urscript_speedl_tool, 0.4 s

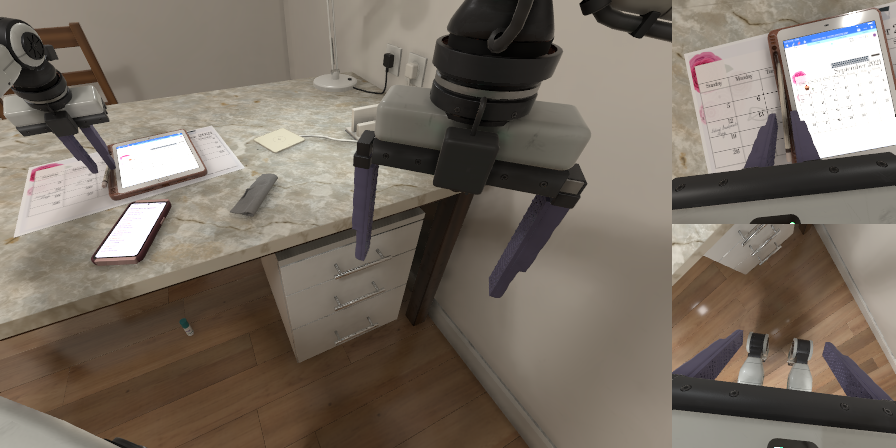R 96 241 204, 0 100 0, 94 0 -35, 128. L -507 338 562, -16 94 29, 88 0 47, 22. Camera 379, 0 67 74, 100 0 0

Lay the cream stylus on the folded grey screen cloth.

speedl(in_tool([0.000, 0.000, 0.000, 0.00, 0.00, 0.00]), a=5) # right
rq_move(0) # right
speedl(in_tool([-0.004, -0.004, 0.019, -0.01, -0.02, 0.04]), a=5) # left
rq_move(211) # left
